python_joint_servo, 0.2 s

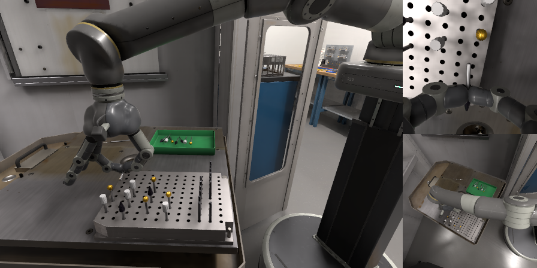R joints -6 79 -42 40 20 85 -27, 811 -100 73, 0 0 -100, 94 -33 0, 0, tips 0 -13 158, 30 109 169, 0 7 160, -30 107 171. Torso joints 854. Base. Camera 806 362 359, -36 -84 -41, -92 40 0
arm.servo_j([-0.106, 1.371, -0.740, 0.707, 0.344, 1.480, -0.463])
arm.gripper.move(0.000)
arm.move_thumb(0.000, -0.013, 0.158)
arm.move_index(0.030, 0.109, 0.169)
arm.move_middle(0.000, 0.007, 0.160)
arm.move_ring(-0.030, 0.107, 0.171)
torso.move(0.854)
base.move(0.000, 0.000, 0.000)

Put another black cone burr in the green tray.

arm.servo_j([-0.109, 1.342, -0.744, 0.712, 0.322, 1.510, -0.473])
arm.move_thumb(0.000, -0.011, 0.156)
arm.move_index(0.030, 0.110, 0.168)
arm.move_middle(0.000, 0.004, 0.158)
arm.move_ring(-0.030, 0.108, 0.169)
